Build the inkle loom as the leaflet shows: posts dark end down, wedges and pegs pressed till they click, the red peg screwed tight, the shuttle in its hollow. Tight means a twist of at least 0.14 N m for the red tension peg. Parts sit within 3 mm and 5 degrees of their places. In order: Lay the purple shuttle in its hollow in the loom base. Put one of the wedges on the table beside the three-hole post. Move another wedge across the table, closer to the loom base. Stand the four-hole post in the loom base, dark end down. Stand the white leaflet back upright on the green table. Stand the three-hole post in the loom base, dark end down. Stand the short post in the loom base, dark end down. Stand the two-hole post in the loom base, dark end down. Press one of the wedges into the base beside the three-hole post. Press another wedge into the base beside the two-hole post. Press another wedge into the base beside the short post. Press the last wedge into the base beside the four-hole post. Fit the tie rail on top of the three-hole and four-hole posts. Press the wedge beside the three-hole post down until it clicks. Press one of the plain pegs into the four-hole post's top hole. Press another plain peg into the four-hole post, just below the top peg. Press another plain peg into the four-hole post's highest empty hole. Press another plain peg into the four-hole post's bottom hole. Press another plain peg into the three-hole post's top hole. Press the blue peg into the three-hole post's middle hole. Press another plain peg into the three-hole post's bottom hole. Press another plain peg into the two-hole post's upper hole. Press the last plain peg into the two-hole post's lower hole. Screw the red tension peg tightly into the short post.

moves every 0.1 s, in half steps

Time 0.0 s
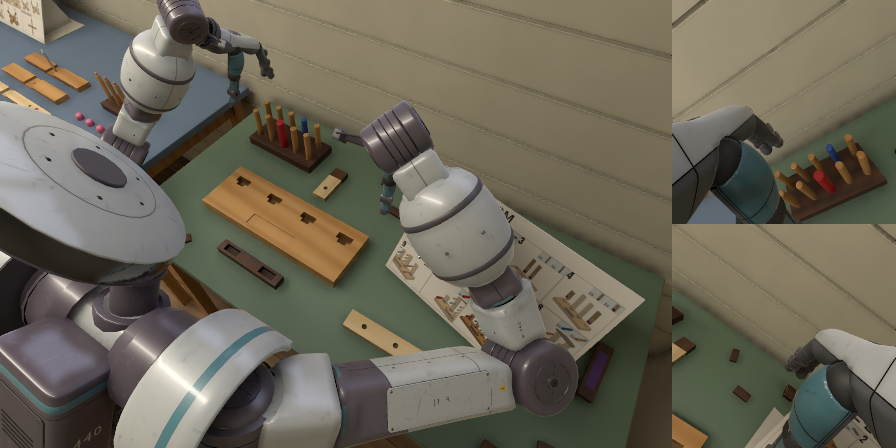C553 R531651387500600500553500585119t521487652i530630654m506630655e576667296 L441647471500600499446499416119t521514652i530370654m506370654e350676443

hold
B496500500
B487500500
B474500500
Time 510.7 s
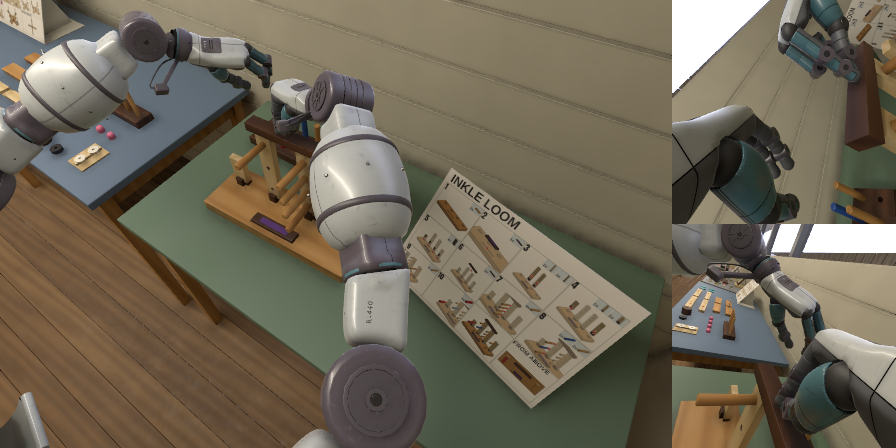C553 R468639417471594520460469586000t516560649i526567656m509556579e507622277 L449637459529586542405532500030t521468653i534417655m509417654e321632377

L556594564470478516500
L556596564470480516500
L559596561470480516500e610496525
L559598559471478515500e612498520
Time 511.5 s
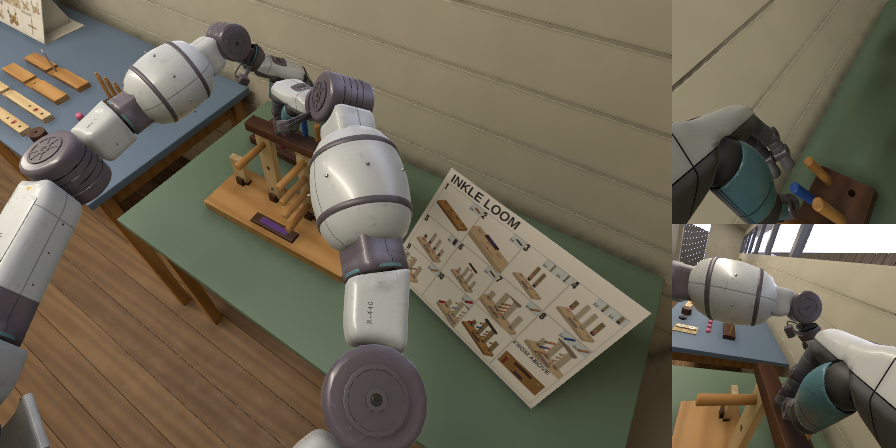C553 R468639417471594520460469586000t516560649i526567656m509556579e507622277 L468670478504600506406506466030t521468653i534417655m509417654e368633385

L528554534488490507500
L521538526494492507500
L511524517498496505500
hold
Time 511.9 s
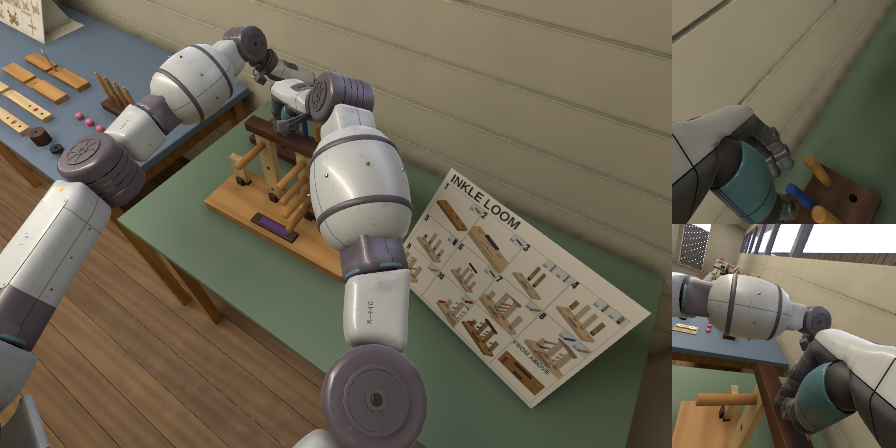C553 R468639417471594520460469586000t516561649i526567656m509556579e507622277 L472677481501600499408500461030t521468653i534417655m509417654e383634384

hold
L502510510
hold
hold
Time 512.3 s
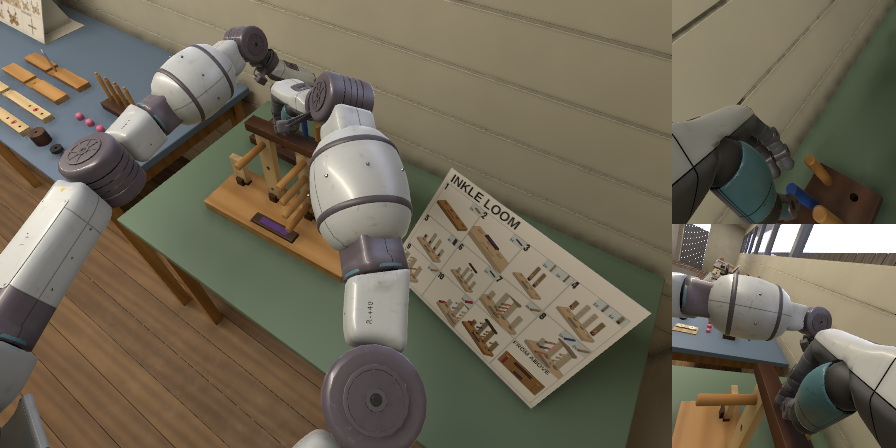C553 R468639417471594520460469586000t516561649i526567656m509556579e507622277 L472677482500600500408500461030t521468653i534417655m509417654e383633384

hold
hold
hold
L500512506
hold
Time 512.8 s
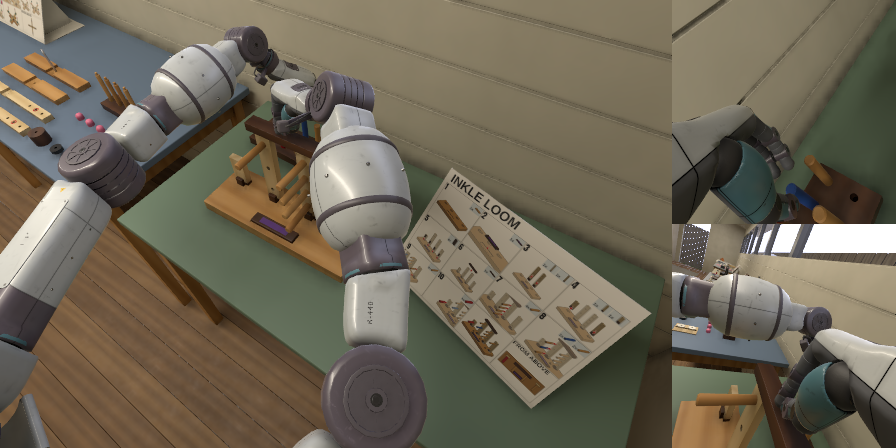C553 R468639417471594520460469586000t516561649i526567656m509556579e507622277 L472677481500600500408500461030t521468653i534417655m509417654e383634384

hold
L503512507
hold
hold
L503514507
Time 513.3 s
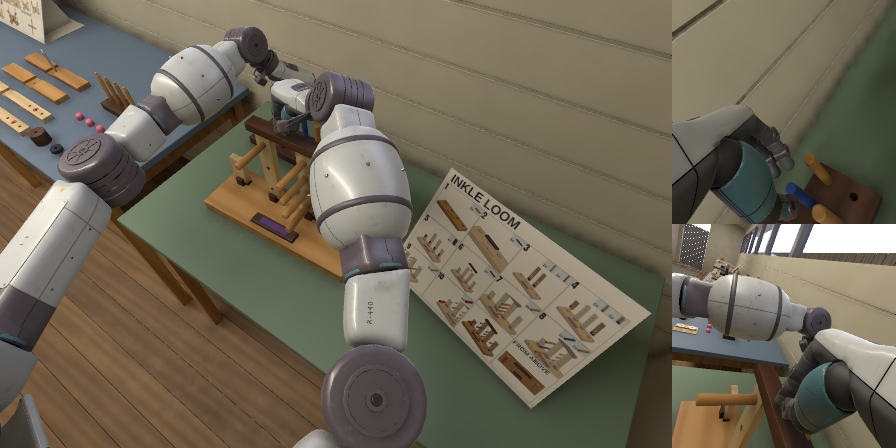C553 R468639417471594520460469586000t516561649i526567656m509556579e507622277 L472677482500600500408500461030t521468653i534417655m509417654e382634384

L501522508
L501532508497500499500
L501538508
L501538508
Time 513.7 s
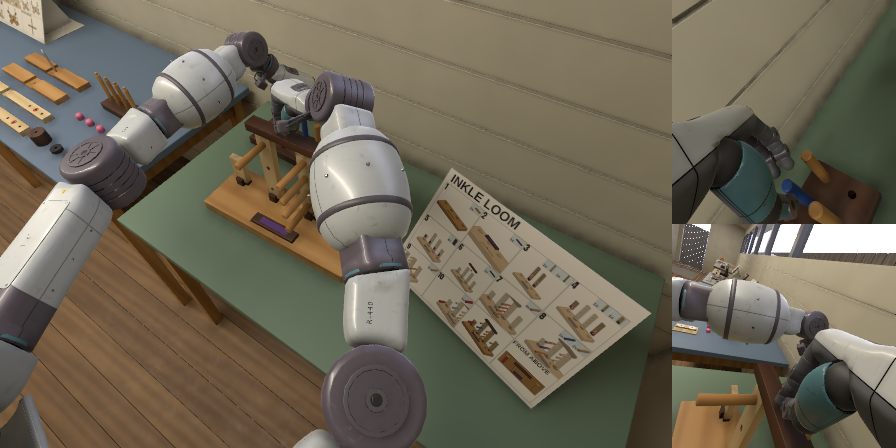C553 R468639417471594520460469586000t516561649i526567656m509556579e507622277 L472681482501600499408501461030t521468653i534417655m509417654e382636384

L503534507498500501500
L503530507
L503526507
hold
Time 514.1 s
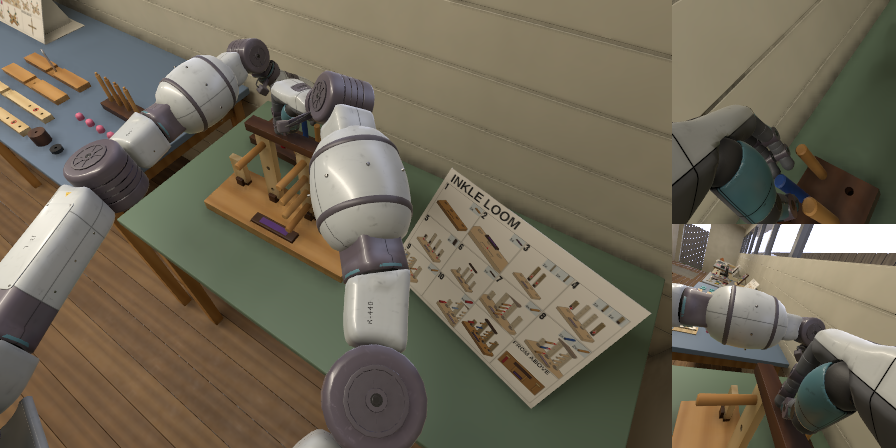C553 R468639417471594520460469586000t516561649i526567656m509556579e507622277 L472685482501600499408500461030t521468653i534417655m509417654e383638384

hold
L503510507
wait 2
Lt500498500i499503500m500503500
Lt500495500i499505500m500505500
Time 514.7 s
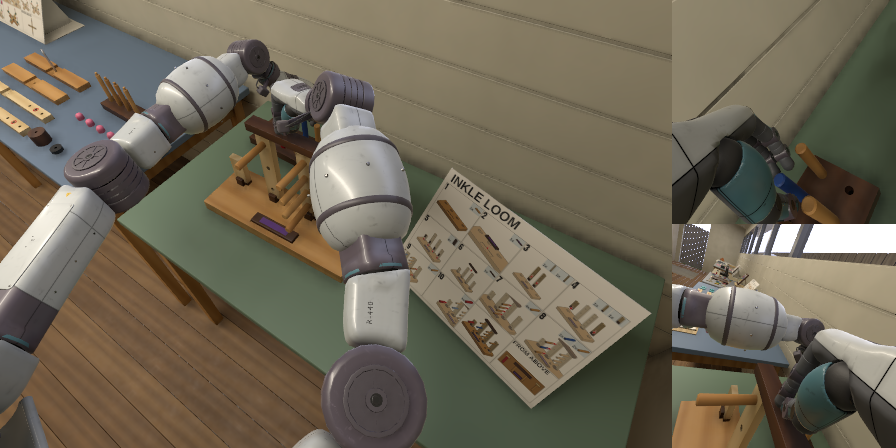C553 R468639417471594520460469586000t516561649i526567656m509556579e507622277 L472685482501600499408500461028t521467653i534418655m509418654e383638384

hold
Lt500496500i500505500m500505500
Lt500497500i500505500m500505500
Lt500497500i500505500m500505500
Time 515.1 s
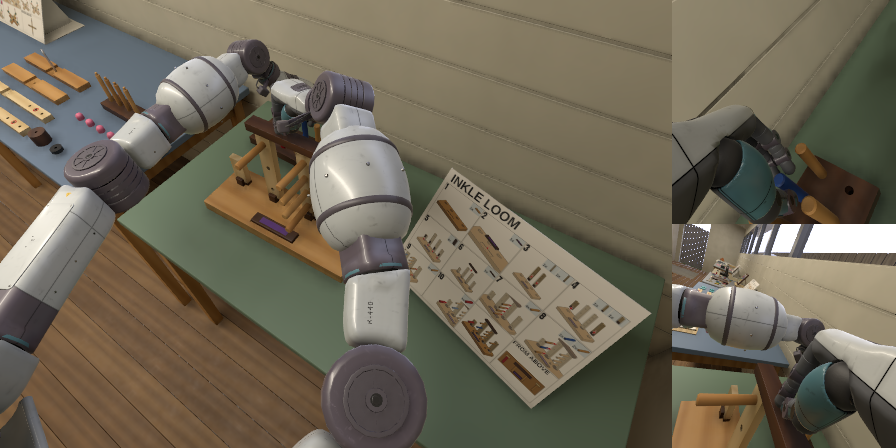C553 R468639417471594520460469586000t516561649i526567656m509556579e507622277 L472685482501600499408500461018t521462653i533424655m509424655e383638384

Lt500496500i500505500m500505500
Lt500496500i500505500m500505500
Lt500496500i500505500m500505500
Lt500501500i500505500m500500499
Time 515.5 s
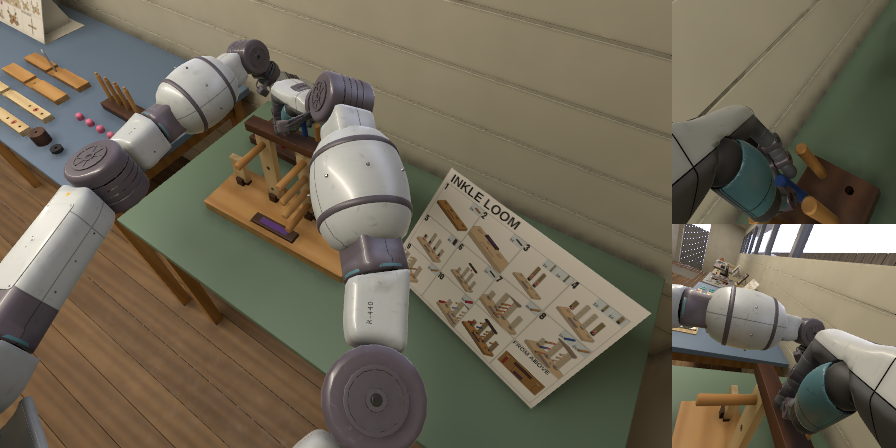C553 R468639417471594520460469586000t516561649i526567656m509556579e507622277 L472685482501600499408500461010t521460654i533430655m509428655e383638384

Li500506500m500499499
Lt500496499i500501499m500503499
Lt501488497i499503498m499507498
Lt501485496
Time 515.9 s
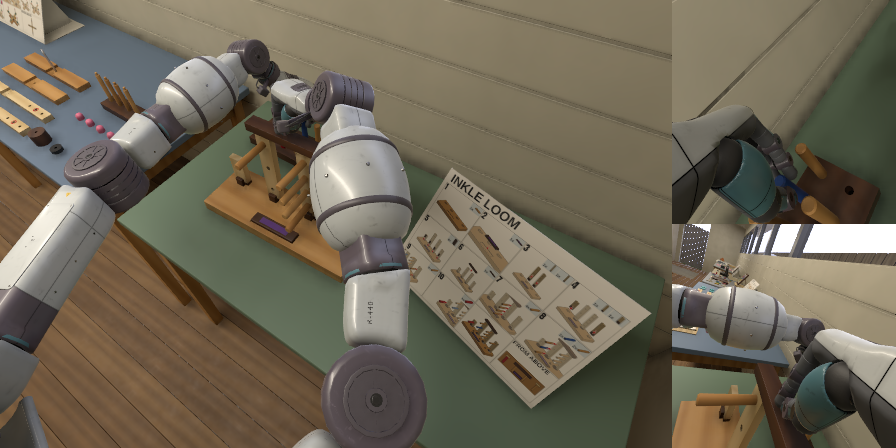C553 R468639417471594520460469586000t516561649i526567656m509556579e507622277 L472685482501600499408500461008t521459653i533432654m509429655e383638384

Li499504498m499507497
L502508506i499505498
L502494506
L500472506i499504499
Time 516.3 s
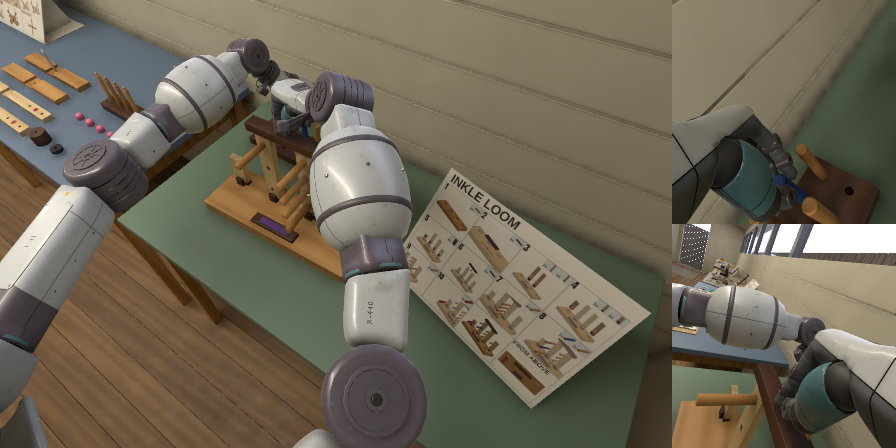C553 R468639417471594520460469586000t516561649i526567656m509556579e507622277 L472685482501600499408500461007t522458653i533433654m509429655e382638384

L497444503502502499500e485468501
L489426498504506500500e468460501
L475412490510512498500e438460506
L465408481515516499500e419468507
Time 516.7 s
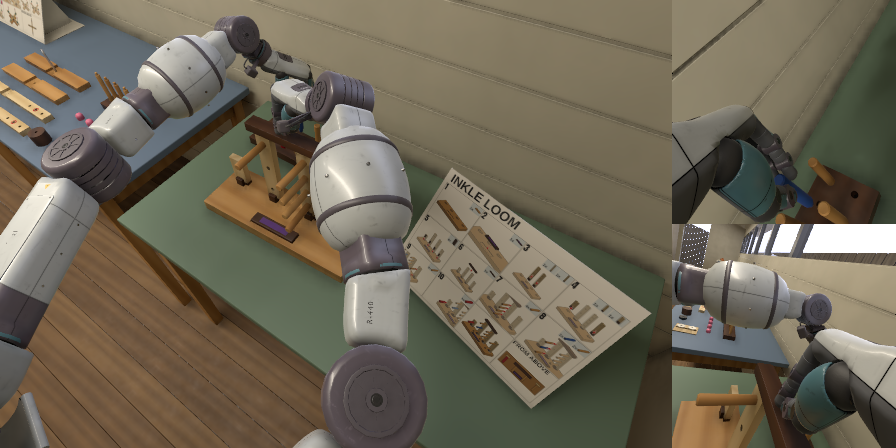C553 R468639417471594520460469586000t516561649i526567656m509556579e507622277 L468667479501600505406503466007t522458653i533433654m509429655e376631385

L452418473521516499500t501487496m500508496e383480501
L441434462526514496500t501485496i499505498m500509496e361492499
L430460456531512497500t501483495i499506498m500510496e339504486
L423480450535510497500e338512478
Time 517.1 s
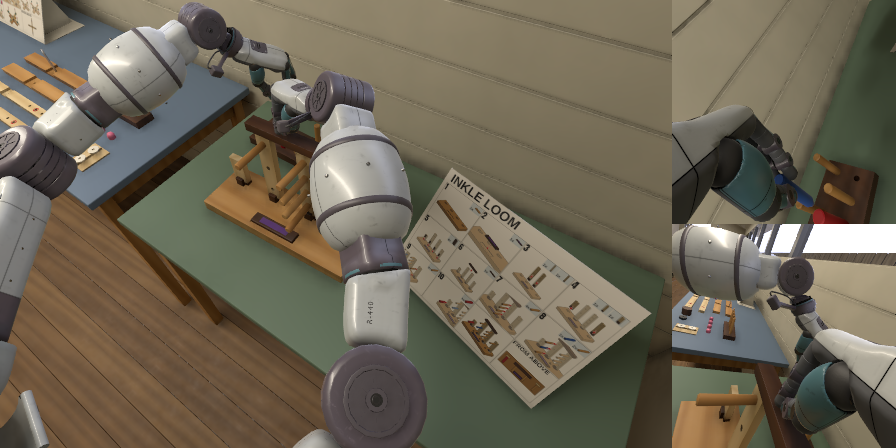C553 R468639417471594520460469586000t516561649i526567656m509556579e507622277 L456653471504597525404510476006t522457653i534433654m509429655e349628384

L425500447537508497500m499511495e340518466
L426514446537506497500e350522458
L428520450537504497500e363520453
L431522453538504499500
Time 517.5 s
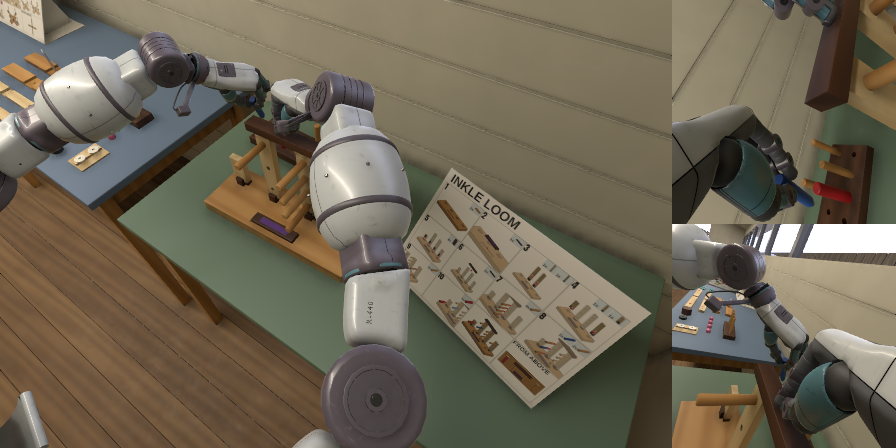C553 R468639417471594520460469586000t516561649i526567656m509556579e507622277 L441653461507586551403518483006t522457653i534433654m509429655e319632376

L434526456537506501500
L440526459537508501500
L441530462537508503500
L444530465538508505500
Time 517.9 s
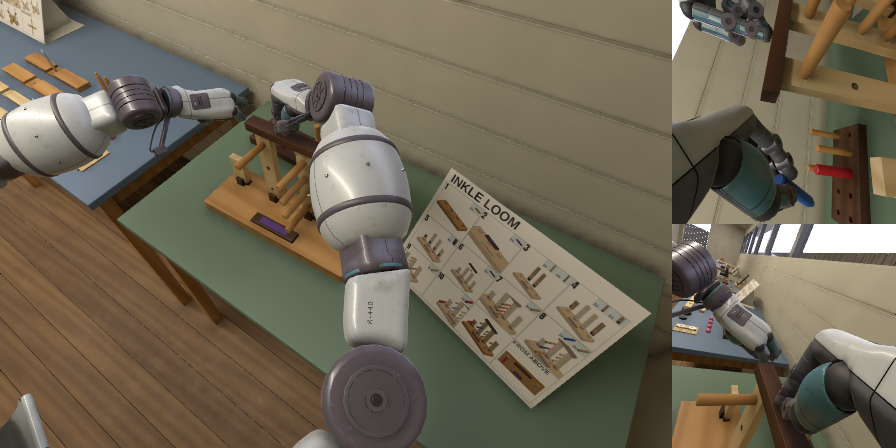C553 R468639417471594520460469586000t516561649i526567656m509556579e507622277 L430655453509571569402520491006t522457653i534433654m509429655e299635366

L449532468537508507500
L456532469537508507500
L463534465537510507500
L471536456537512507500e446506452
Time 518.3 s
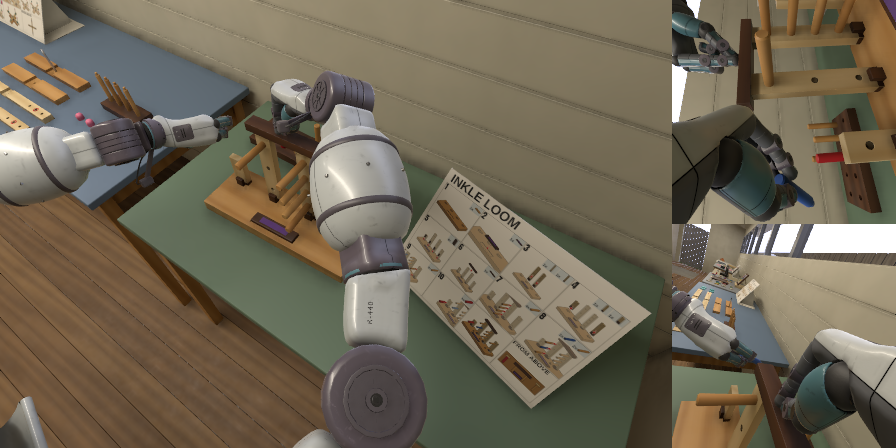C553 R468639417471594520460469586000t516561649i526567656m509556579e507622277 L420659445510551586401517502006t522457653i534433654m509429655e285635355

L483540444534516506500t499487496i499504498m499510495e451512454
Re499508503 L497542435534520504500t499489497m499509496e455518459
L510542424531524503500t499488496m499510495e463520463
L522544415529528502500t500486495i499505498e469526469
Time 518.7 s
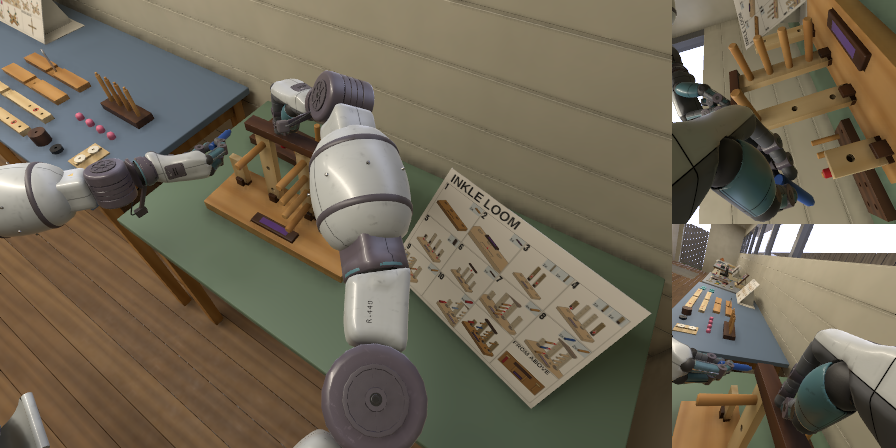C553 R468639417471594520460469586000t516561649i526567656m509556579e507621277 L419665429523527594403511521006t522458653i534433654m509429655e276638346

Re498518505 L529544408527530503500t500485495m499511495e477534472
L538544407524530502500t500483495
L543540409522530500500i498505498
L545542410520530501500
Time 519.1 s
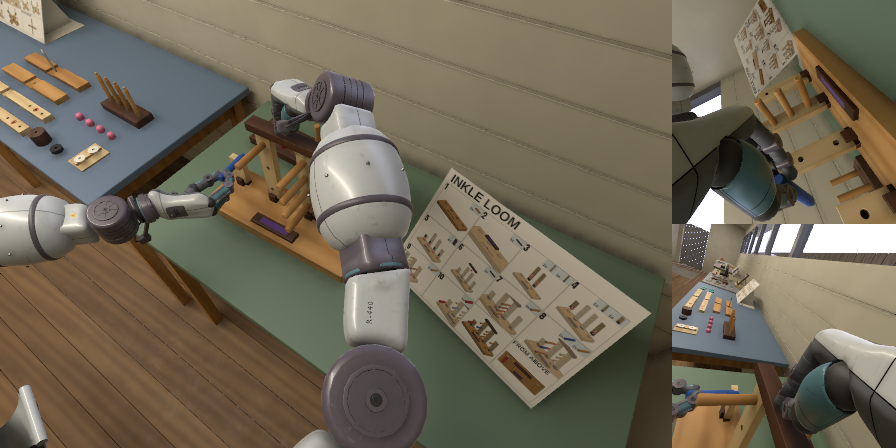C553 R468639417471594520460469586000t516561649i526567656m509556579e507621277 L427671408542512590409505541006t522457653i533433654m509429655e272646342

R501542515 L544536424518526502500t499484495m499512494
L540534442515524501500e510534503
L536524476511516500500t499485495e516514515
L529516510504510500500e520492525
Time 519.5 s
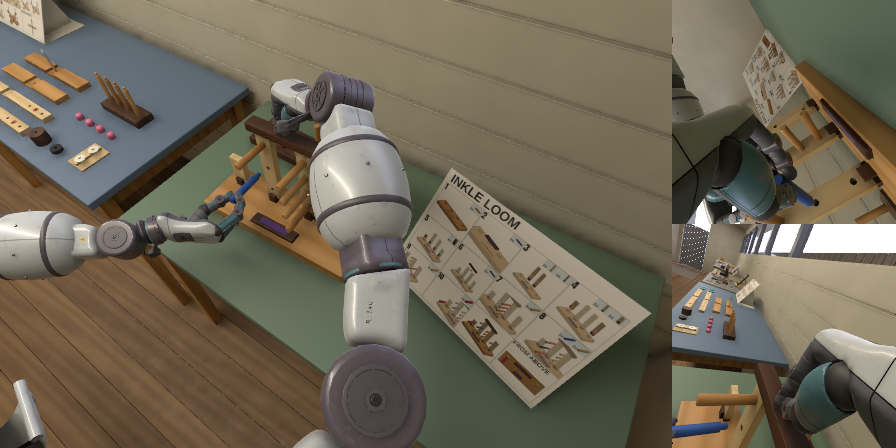C553 R468639417471594520460469586000t516561649i526567656m509556579e507621277 L435675397553503585415500553006t522457653i533433654m508429655e274652342

L520508525e517486522
Le508492510
R500542513
hold
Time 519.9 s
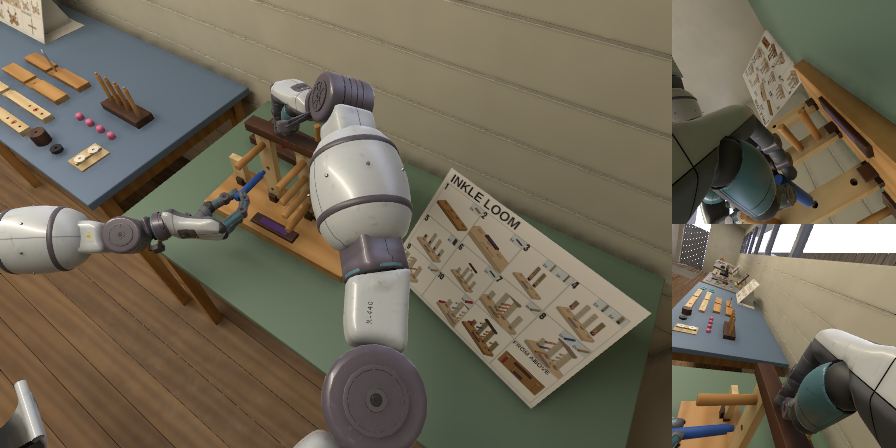C553 R468639416471594520460469586000t516561648i526567656m509556579e507621277 L436676399554503584416500554006t522457653i533433654m508429655e276650345

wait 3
L503506507
L503504507
hold
L503506507500500500500
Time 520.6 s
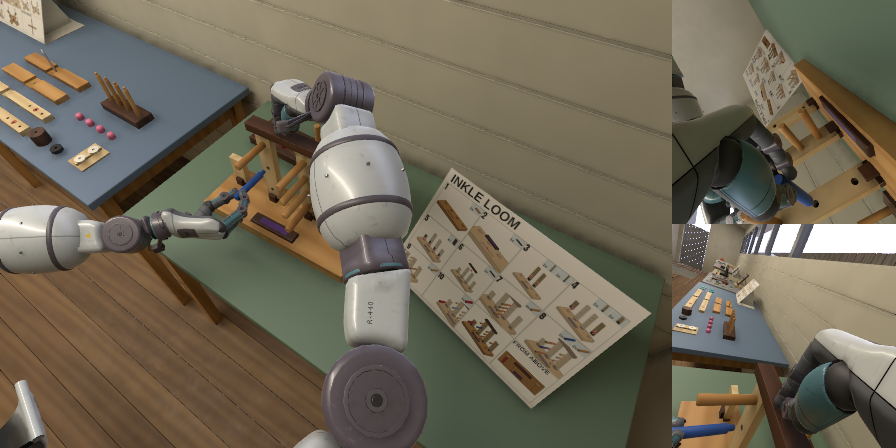C553 R468639416471594520460469586000t516561648i526567656m509556579e507621277 L436675399554503584416500554006t522457653i533433654m508429655e276650345

hold
hold
hold
L506508511
L508510516
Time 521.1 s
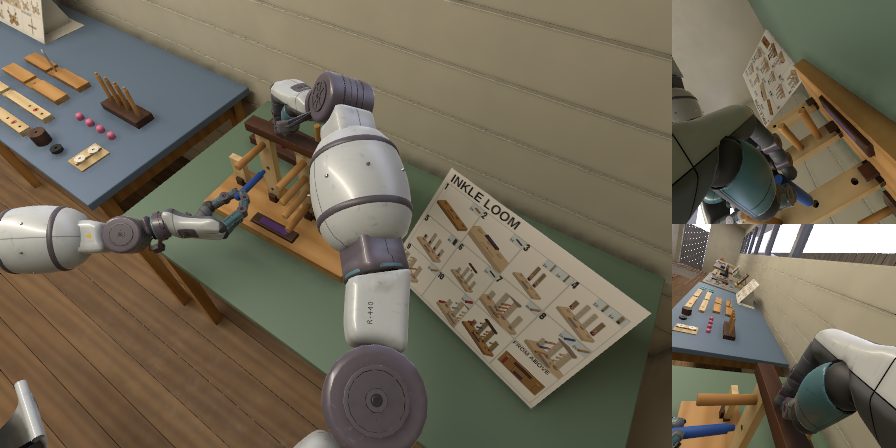C553 R468639416471594520460469586000t516561648i526567656m509556579e507621277 L436675399554503584416500554006t522457653i533433654m508429655e276650345

L509510518t498485495i499505499m500513494e508494510
L508512516e509486512
L507512514e506484511
L507508512e507492508
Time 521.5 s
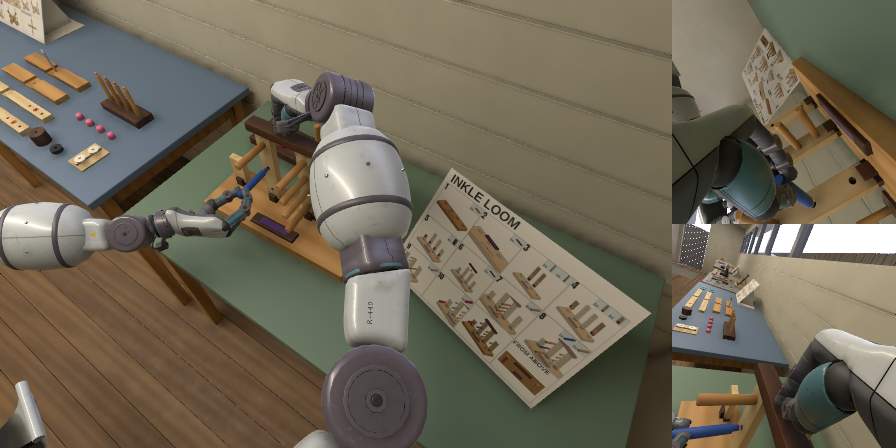C553 R468639416471594520460469586000t516561648i526567656m509556579e507621277 L438676401554502584416500554006t521457653i533433654m509429655e278648347

L505506513e504494505
L504508511e502488506
L505508513e505488507
L506508511e505490507
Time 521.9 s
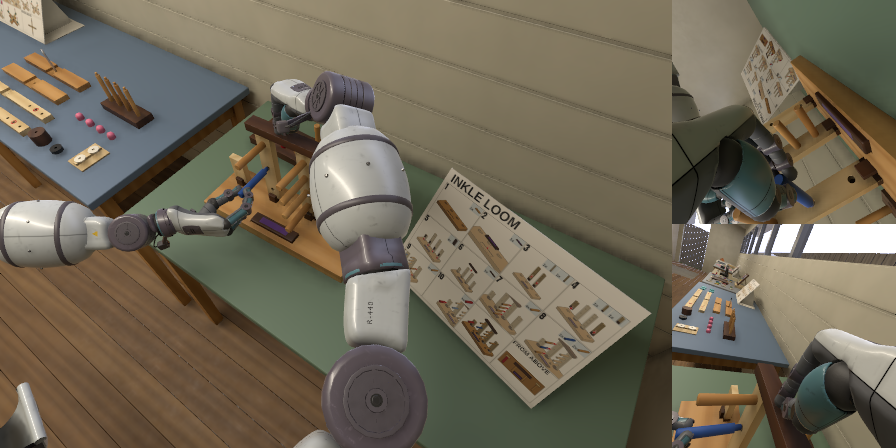C553 R468639416471594520460469586000t516561648i526567656m509556579e507621277 L438676402554503584416500554006t521457653i533433654m509429655e279646348

L507506512e505490507
L505508513e507492506
L506506515e507494506
L503508507e497502499
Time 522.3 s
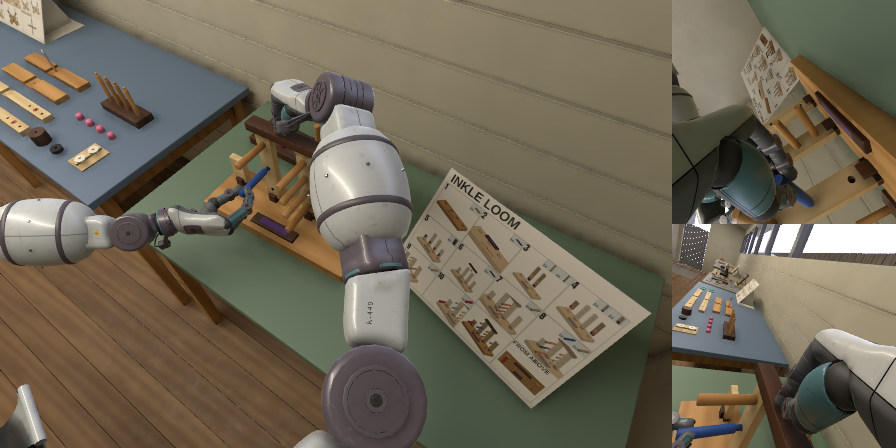C553 R468639416471594520460469586000t515561648i526567656m509556579e507621277 L439676402554502584416500554006t521457653i533433654m509429655e279644349

hold
hold
hold
hold
hold
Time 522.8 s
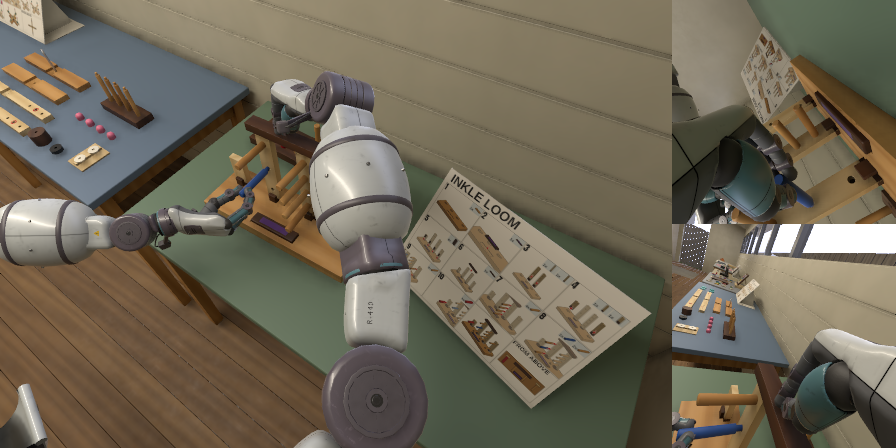C553 R468639416471594520460469586000t515561648i526567656m509556579e507621277 L439676402554503584416500554006t521457653i533433654m509429655e279645349

L497506503
L496506500
L496506500
hold
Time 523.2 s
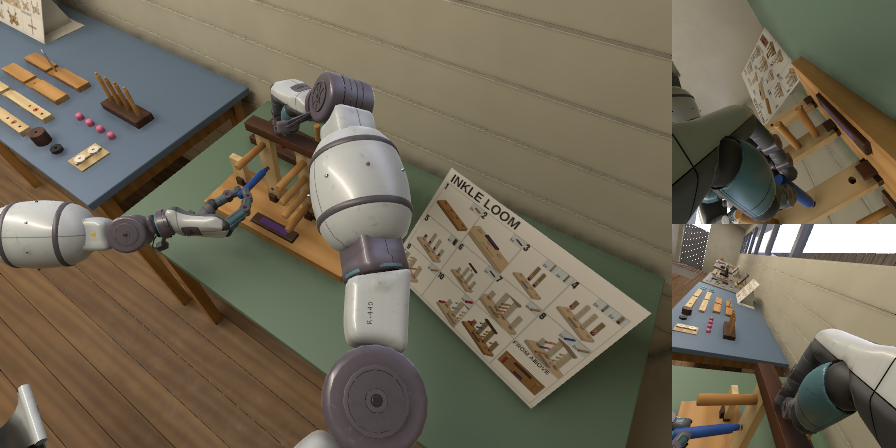C553 R468639416471594520460469586000t515561648i526567656m509556579e507621277 L438676401554502584416500554006t521457653i533433654m509429655e278645348

L503508507
hold
hold
L503506507497502499500
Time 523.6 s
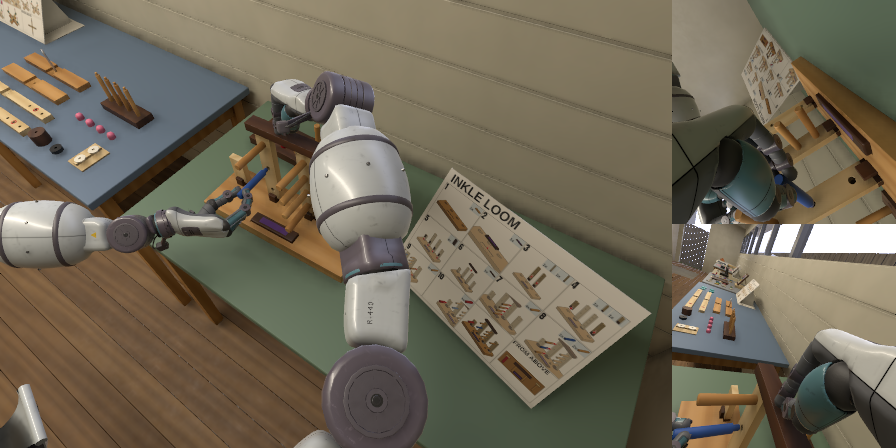C553 R468639416471594520460469586000t515561648i526567656m509556579e507621277 L438676401554503584416500554006t521457653i533433654m509429655e278645348

L501508508497504499500
L502508510498504501500
hold
L506506511498502501500
